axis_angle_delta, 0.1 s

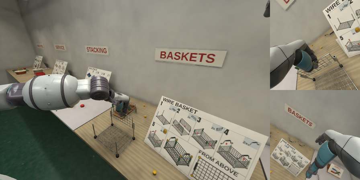R 600 -33 1483, 0 0 -100, 100 0 0, 119, tips 21 -13 152, 30 130 154, 6 130 155. L 604 432 1009, 8 8 -99, -100 -1 -8, 0, tips 22 -49 153, 29 -64 154, 6 -64 154. Base. Head 36 25. Camera 215 54 1411, 73 54 -41, 59 -81 0

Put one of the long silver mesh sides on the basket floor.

right position: 0.0 0.0 0.0
left position: 0.0 0.0 -3.4; rotation: 0.50 -0.84 -0.22 0.1; thumb: -0.1 -0.7 -0.2; index: 0.0 0.4 -0.1; middle: 0.0 0.4 -0.2
base: 0.0 0.0 0.0
